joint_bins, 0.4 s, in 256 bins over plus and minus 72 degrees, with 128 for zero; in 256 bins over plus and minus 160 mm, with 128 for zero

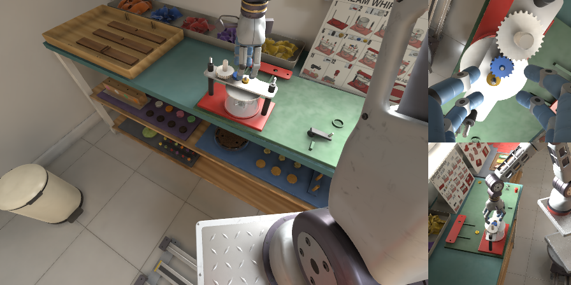R joints -6 21 110 0 50 8, 798 50 174, 0 0 -100, 100 -4 0, 52, tips 18 -31 147, 18 38 147, -18 29 146, -18 -29 146. Torso joints 355. Head -5 56. Camera 301 184 534, 55 -5 -83, -9 -100 0

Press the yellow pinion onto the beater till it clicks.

133 131 119 128 134 118 71 128 133 128 128 120 128 128 124 128 128 132 128 128 128 128
